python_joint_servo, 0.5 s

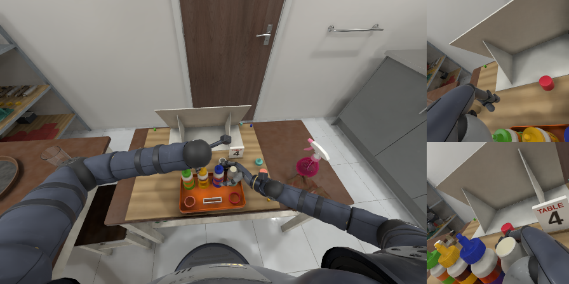R joints 14 48 -59 101 30 5 86, 443 -68 89, 2 94 -35, 100 -3 0, 67, tips 15 6 125, 21 88 126, 4 88 125, -12 89 122, -27 89 109. L joints 60 20 -81 117 27 -115 107, 454 45 190, 0 0 -100, -90 -44 0, 74, tips 15 -5 125, 24 -100 126, 6 -89 125, -10 -40 66, -21 -39 60. Torso joints 744. Base. Camera 127 -6 700, 63 -6 -77, -9 -100 0
right.servo_j([0.248, 0.838, -1.030, 1.760, 0.519, 0.085, 1.496])
right.gripper.move(0.067)
right.move_thumb(0.015, 0.006, 0.125)
right.move_index(0.021, 0.088, 0.126)
right.move_middle(0.004, 0.088, 0.125)
right.move_ring(-0.012, 0.089, 0.122)
right.move_little(-0.027, 0.089, 0.109)
left.servo_j([1.044, 0.349, -1.414, 2.041, 0.478, -2.012, 1.864])
left.gripper.move(0.074)
left.move_thumb(0.015, -0.005, 0.125)
left.move_index(0.024, -0.100, 0.126)
left.move_middle(0.006, -0.089, 0.125)
left.move_ring(-0.010, -0.040, 0.066)
left.move_little(-0.021, -0.039, 0.060)
torso.move(0.744)
base.move(0.000, 0.000, 0.000)

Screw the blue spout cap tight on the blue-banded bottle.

right.servo_j([0.264, 0.832, -1.040, 1.748, 0.520, 0.085, 1.500])
right.gripper.move(0.052)
right.move_thumb(0.015, 0.013, 0.125)
right.move_index(0.021, 0.080, 0.126)
right.move_middle(0.004, 0.078, 0.125)
right.move_ring(-0.012, 0.079, 0.122)
right.move_little(-0.027, 0.080, 0.109)
left.servo_j([1.364, -0.044, -1.690, 1.675, 0.962, -2.007, 2.468])
left.gripper.move(0.059)
left.move_thumb(0.015, -0.011, 0.125)
left.move_index(0.023, -0.084, 0.125)
left.move_middle(0.006, -0.083, 0.125)
left.move_little(-0.020, -0.039, 0.060)
torso.move(0.745)
